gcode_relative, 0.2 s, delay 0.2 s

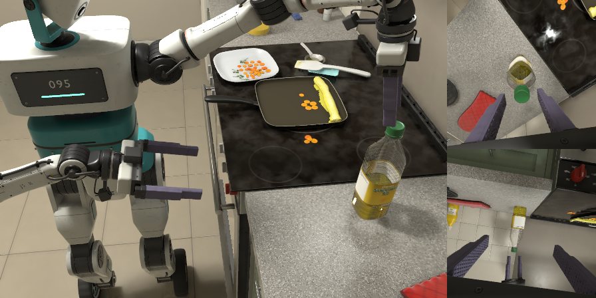R 332 297 171, 0 98 -22, -100 0 0, 128. L 338 723 309, 11 18 -98, -86 51 0, 62. Camera 1008 300 839, -74 7 -67, 10 99 -1

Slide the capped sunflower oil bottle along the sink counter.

T1 G91 G1 X0.1 Y0.0 Z0.0
T2 G91 G1 X-12.8 Y-23.1 Z5.3
